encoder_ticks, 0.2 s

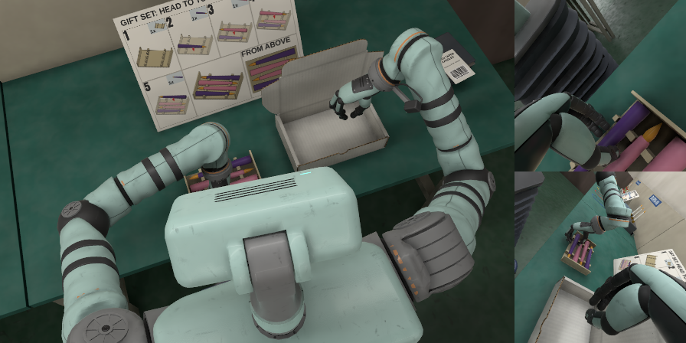R joints 27 45 12 117 134 -134 18, 407 -287 198, 0 0 -100, 34 94 0, 6, tips 13 31 103, 18 47 104, 4 51 104. L joints 66 25 -68 90 124 -117 -66, 384 24 24, 25 0 -97, 97 -1 25, 23, tips 12 -20 104, 18 -55 106, 3 -55 105. Torso joints 250. Base. Camera -60 24 1065, 42 -9 -90, -32 -95 -5
2361,2564,2187,3376,3578,518,2257,6,13,31,103,18,47,104,4,51,104,2803,2328,1276,3075,3457,722,1303,23,12,-20,104,18,-55,106,3,-55,105,250,0,0,2048

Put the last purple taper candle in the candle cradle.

2383,2539,2129,3383,3540,521,2259,9,12,26,105,18,52,105,4,52,105,2823,2346,1276,3102,3484,725,1336,24,12,-21,104,18,-57,105,3,-56,105,250,0,0,2048
